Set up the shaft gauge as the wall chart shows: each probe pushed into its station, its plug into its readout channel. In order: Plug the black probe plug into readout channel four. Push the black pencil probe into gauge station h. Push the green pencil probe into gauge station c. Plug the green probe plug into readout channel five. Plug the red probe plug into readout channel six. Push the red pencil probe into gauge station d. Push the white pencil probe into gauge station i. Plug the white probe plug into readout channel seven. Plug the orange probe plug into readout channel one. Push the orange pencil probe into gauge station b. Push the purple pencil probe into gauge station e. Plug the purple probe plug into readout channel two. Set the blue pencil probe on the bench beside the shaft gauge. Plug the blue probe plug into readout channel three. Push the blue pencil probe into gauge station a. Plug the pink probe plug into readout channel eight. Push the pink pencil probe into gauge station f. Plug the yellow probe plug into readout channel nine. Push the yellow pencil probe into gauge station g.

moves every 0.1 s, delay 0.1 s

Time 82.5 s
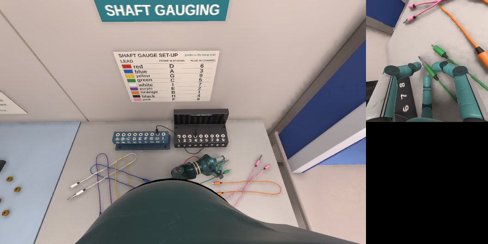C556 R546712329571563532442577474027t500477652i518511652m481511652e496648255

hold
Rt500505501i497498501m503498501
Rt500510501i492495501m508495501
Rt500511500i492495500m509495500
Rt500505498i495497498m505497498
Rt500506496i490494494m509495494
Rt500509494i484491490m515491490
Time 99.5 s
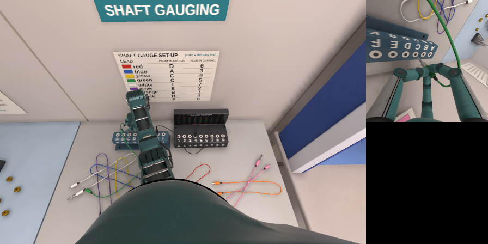C556 R431678361436576509425435513003t500496646i511506652m488507651e477627296

hold
hold
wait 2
Rt500502500i483490490m516491491
hold
hold
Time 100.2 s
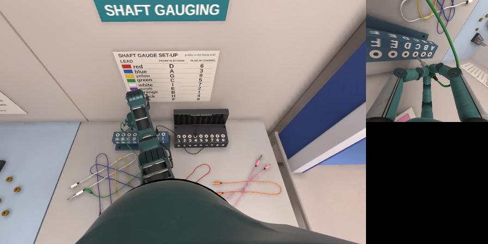C557 R431678361436576509425436512003t500497647i511506652m488507651e477627296

Rt500502499m517490490
Ri482490489
hold
R500502499
R500505499500501501500
R500506499
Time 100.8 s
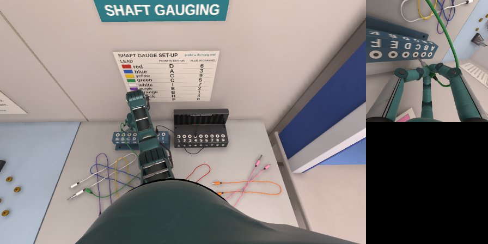C557 R431679361436576509425435513003t500497647i511506652m488507652e477628296

R500505500
R500504500
R500504500
R500505500
R500506500
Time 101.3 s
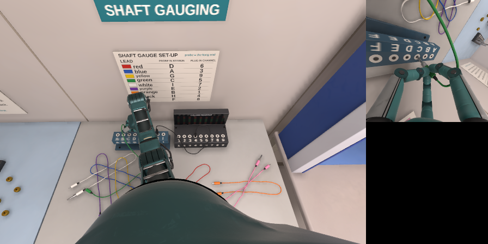C557 R431681361435576509425435513003t500497647i511506652m488507652e477628296

R500506500
R501506500
hold
R500502499
hold
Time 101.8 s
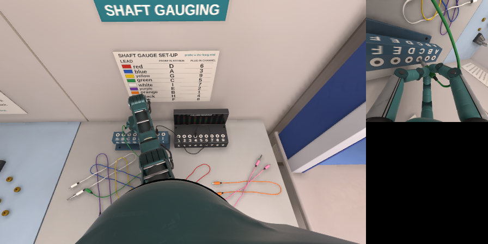C556 R431683361435576509425435513003t500497647i511506652m488507652e477628296

hold
R500501500
R500500500499500499500t500497501i488493493m512493493
R499498500499500495500t500489504i499499498m502499498
R498496500499500490500t500483505i506503500m495503500
R497496501499500488500i507504501m494503501
